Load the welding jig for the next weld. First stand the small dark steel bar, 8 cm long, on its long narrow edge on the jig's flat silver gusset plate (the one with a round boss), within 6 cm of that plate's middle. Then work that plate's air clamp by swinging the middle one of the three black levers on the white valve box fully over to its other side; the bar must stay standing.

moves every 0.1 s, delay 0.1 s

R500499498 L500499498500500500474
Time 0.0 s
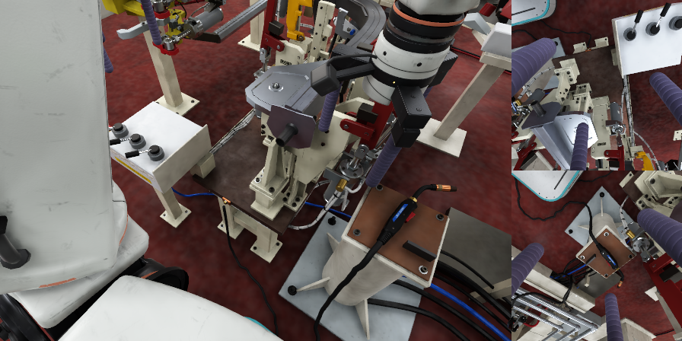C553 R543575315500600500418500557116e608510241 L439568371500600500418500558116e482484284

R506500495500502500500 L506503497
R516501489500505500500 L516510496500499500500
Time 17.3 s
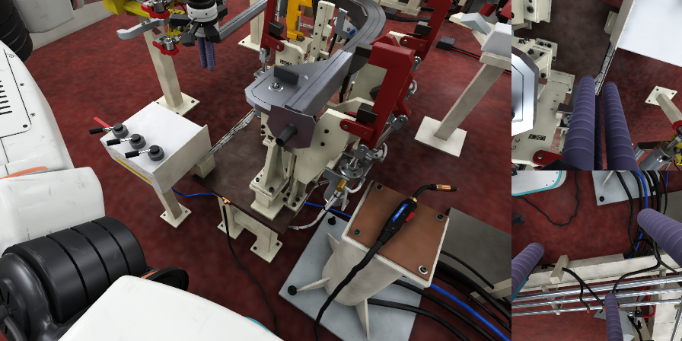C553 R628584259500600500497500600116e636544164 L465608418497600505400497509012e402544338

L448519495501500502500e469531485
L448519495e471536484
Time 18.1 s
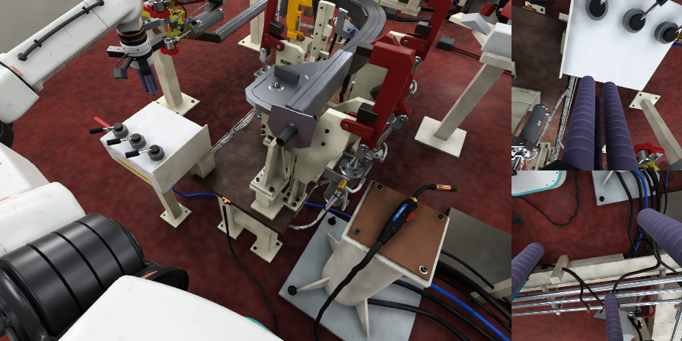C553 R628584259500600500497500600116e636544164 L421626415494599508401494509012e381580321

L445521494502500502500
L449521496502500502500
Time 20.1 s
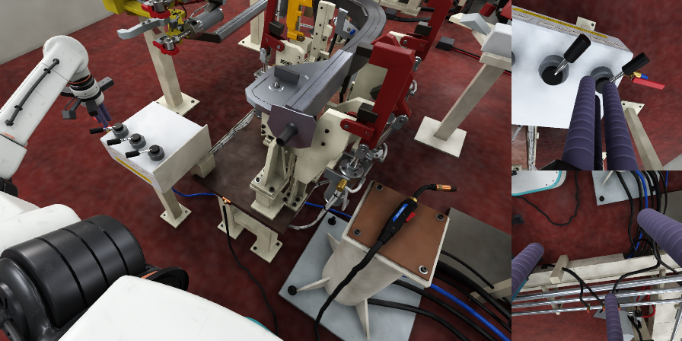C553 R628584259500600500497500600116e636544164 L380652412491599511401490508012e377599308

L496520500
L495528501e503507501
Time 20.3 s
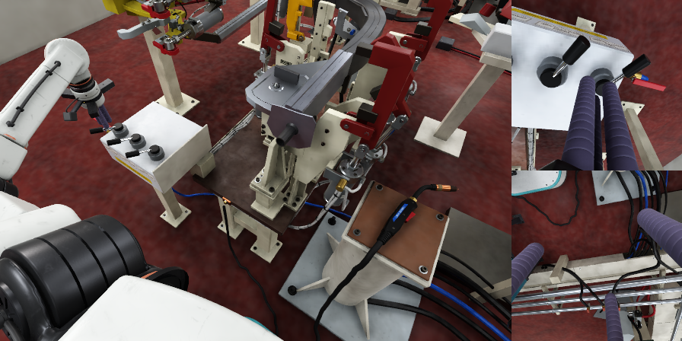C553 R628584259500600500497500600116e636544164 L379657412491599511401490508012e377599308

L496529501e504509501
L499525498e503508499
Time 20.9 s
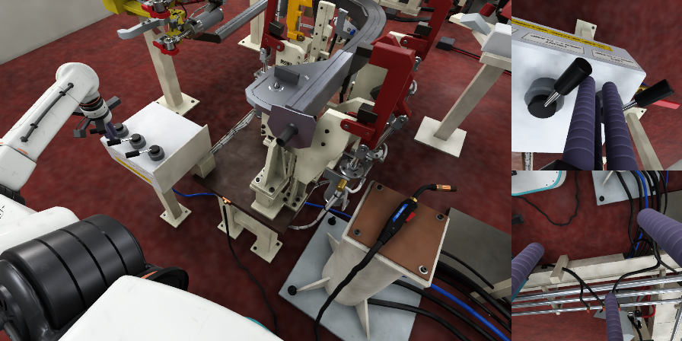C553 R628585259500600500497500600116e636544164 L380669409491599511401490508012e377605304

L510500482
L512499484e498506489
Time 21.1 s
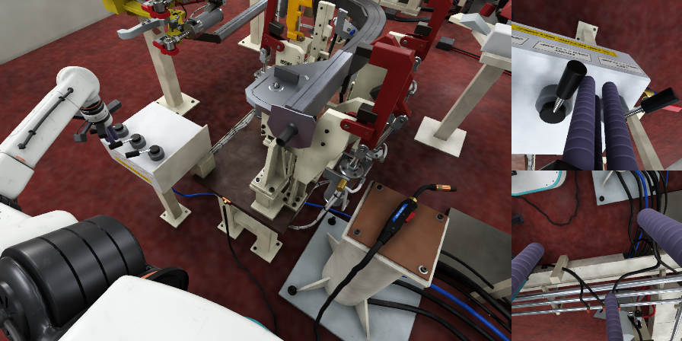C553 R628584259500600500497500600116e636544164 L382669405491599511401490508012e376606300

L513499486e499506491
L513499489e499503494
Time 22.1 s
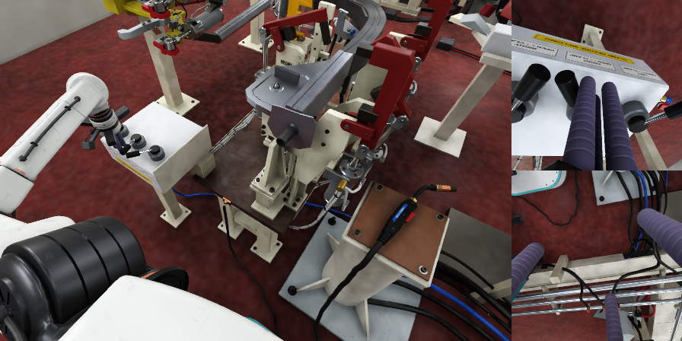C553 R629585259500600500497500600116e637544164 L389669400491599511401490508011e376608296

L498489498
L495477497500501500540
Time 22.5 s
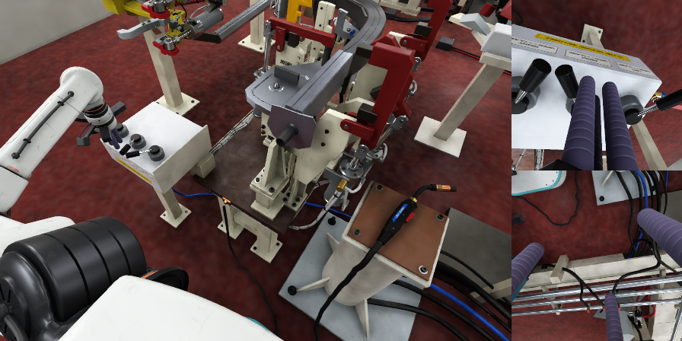C553 R628585259500600500497500600116e636544164 L388661399491599511401490508019e374606296

L501451490500500500540e495488499
L499452488499500500540e494486499
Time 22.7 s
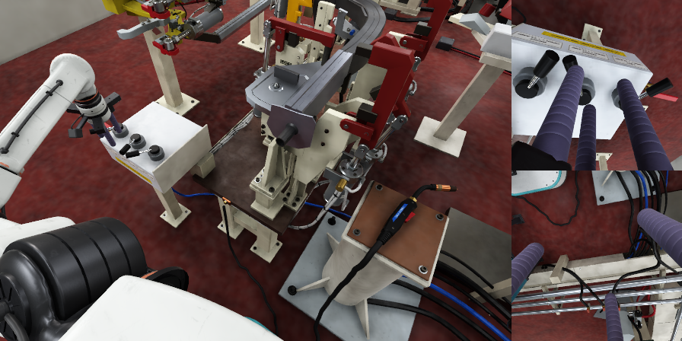C553 R628585260500600500497500600116e636544164 L388650397491599512401490509059e373604295

L498462489499500500540e495488500
L499473492499500500540e497492500
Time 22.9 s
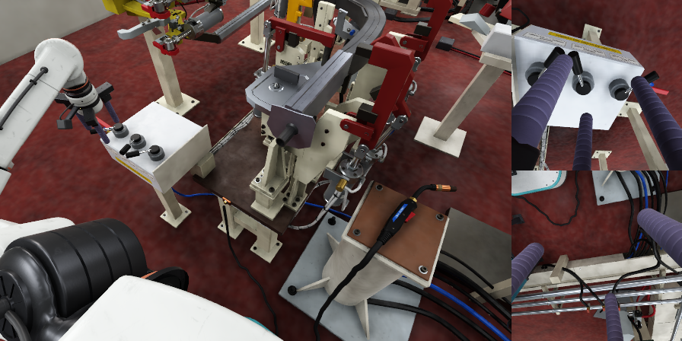C553 R628584260500600500497500600116e636544164 L387641395491599511401490509099e372602295

L499486495
L500495498
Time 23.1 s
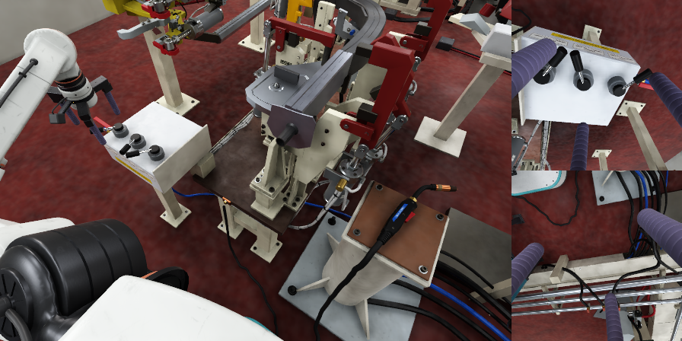C553 R628584260500600500497500600116e636544164 L387638394491599511401490509116e372601294

hold
hold
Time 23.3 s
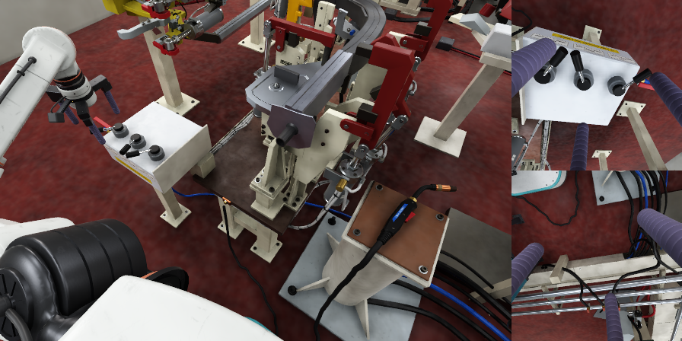C553 R628585260500600500497500600116e636544164 L387638394491599511401490509116e372601295

hold
hold
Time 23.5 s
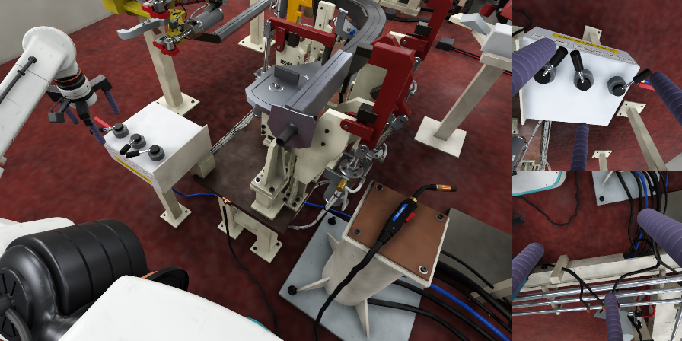C553 R628585260500600500497500600116e636544164 L387638394491599510401490509116e372601295

hold
hold
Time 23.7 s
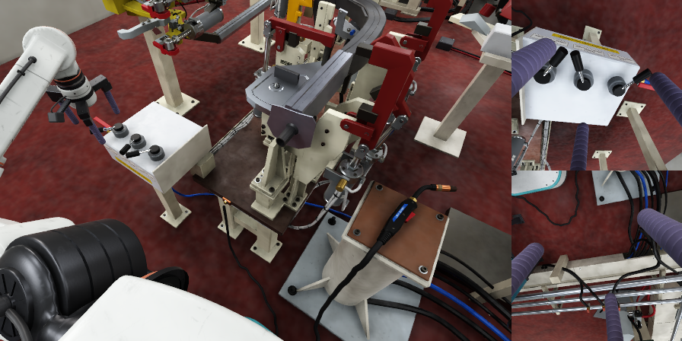C553 R628585260500600500497500600116e636544164 L387638394491599510401490509116e372601295

hold
hold
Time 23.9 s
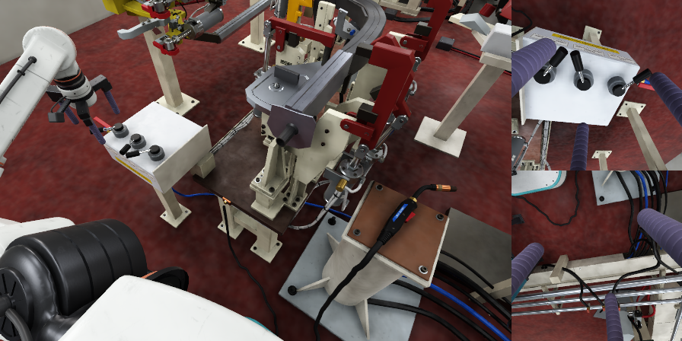C553 R628585260500600500497500600116e636544164 L387638394491599510401490509116e372600295

hold
hold
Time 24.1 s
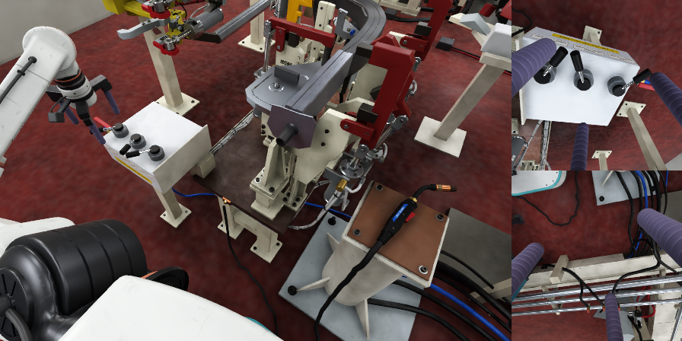C553 R628585260500600500497500600116e636544164 L387638394491599510401490509116e372600295

done
